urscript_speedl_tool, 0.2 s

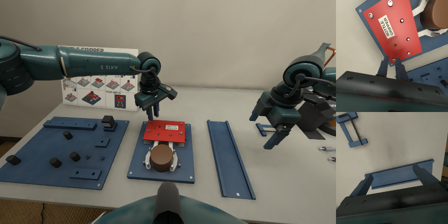R 311 342 287, 0 100 0, -9 0 -100, 110. L -59 366 384, 0 100 0, -69 0 -72, 20. Base. Head 0 42. Camera 1279, 0 67 74, 100 0 0

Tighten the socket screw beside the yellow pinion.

speedl(in_tool([0.000, 0.000, 0.000, 0.00, 0.00, 0.00]), a=5) # right
rq_move(0) # right
speedl(in_tool([-0.026, 0.019, 0.010, 0.00, 0.00, -2.07]), a=5) # left
rq_move(208) # left
set_base([0.000, 0.000, 0.00])
set_head([0.00, 0.00])
